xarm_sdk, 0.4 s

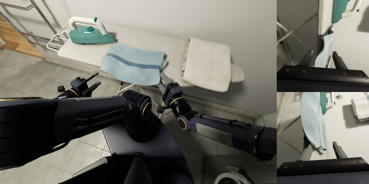R 234 270 935, 7 99 -13, 12 12 99, 60. L -44 439 913, 84 48 -25, 19 18 97, 60. Camera -1 57 1404, 20 39 -90, 89 -46 0
right.set_servo_cartesian([234.0, 269.6, 935.2, 97.6, -6.2, 175.0])
right.set_gripper_position(465)
left.set_servo_cartesian([-44.1, 438.9, 913.2, 104.6, 3.7, 120.5])
left.set_gripper_position(462)

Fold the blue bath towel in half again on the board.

right.set_servo_cartesian([233.4, 269.8, 921.4, 97.6, -6.2, 175.0])
right.set_gripper_position(156)
left.set_servo_cartesian([-44.0, 438.9, 913.2, 104.6, 3.7, 120.5])
